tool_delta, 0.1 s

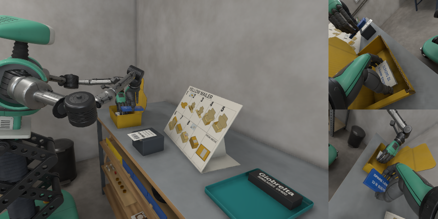R -168 292 981, 9 99 4, -42 0 91, 50, tips 16 12 124, 21 77 125, 4 77 125, -12 75 121, -27 73 109. L -279 401 1185, 1 100 -2, -44 2 90, 84, tips 16 2 125, 21 -97 126, 4 -98 126, -12 -97 122, -27 -93 108. Base. Camera 1224, 1 29 96, 100 -4 0

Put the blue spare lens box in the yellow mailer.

R500500500500500500485t499519497i499488498m500493498r500499500l500500500 L499499518500500500485t500483501i500509501m500504500r501503500l500499499 B500500500
